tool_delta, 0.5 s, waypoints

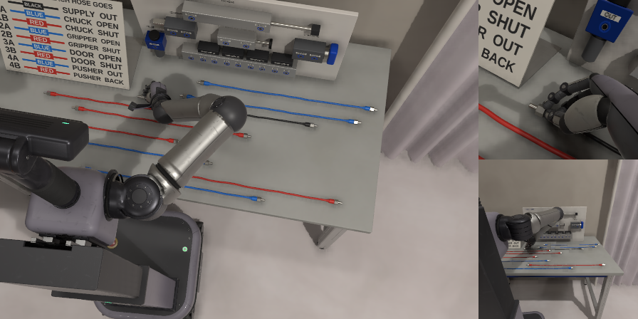R -321 1483 681, -51 85 9, 17 -1 99, 0, tips 14 37 103, 23 44 104, 0 50 105, -8 34 52. Base. Camera 2281, -2 95 30, 100 2 0

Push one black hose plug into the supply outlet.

R497499503501499501500t502515492i494494497m505491495r500500499 B500500500
